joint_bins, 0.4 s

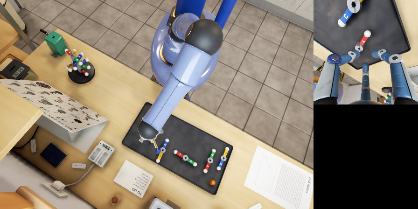R joints -20 42 -27 109 20 48 62, 447 -20 75, -23 -4 -97, 17 -98 0, 34, tips 0 -25 146, 22 13 146, -22 12 147. Torso joints 550. Base. Camera 677 28 961, -38 -5 -92, -28 96 6

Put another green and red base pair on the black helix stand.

127 137 132 124 132 124 131 61 128 128 128 128 128 128 128 128 128 128 128 128 128
